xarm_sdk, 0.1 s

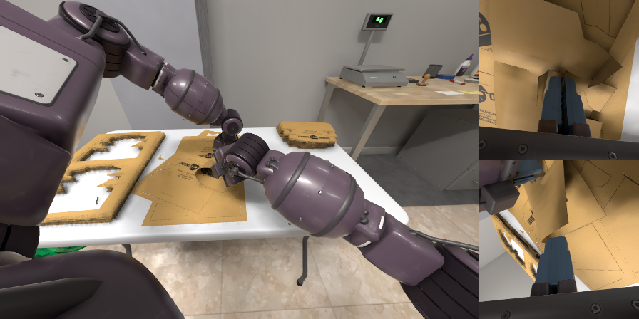R 562 337 103, 16 67 -73, -19 -70 -69, 0. L 663 439 25, -7 16 -98, 39 -90 -17, 2. Camera 332 58 416, 59 54 -61, 68 -74 0
right.set_servo_cartesian([562.2, 337.4, 103.2, -136.6, 0.8, -14.4])
right.set_gripper_position(0)
left.set_servo_cartesian([663.1, 439.1, 24.6, -169.9, 0.1, 23.4])
left.set_gripper_position(22)

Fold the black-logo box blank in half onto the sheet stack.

right.set_servo_cartesian([566.1, 362.1, 89.1, -136.5, 0.8, -14.3])
right.set_gripper_position(2)
left.set_servo_cartesian([663.1, 440.0, 23.3, -170.1, 0.1, 23.4])
left.set_gripper_position(0)
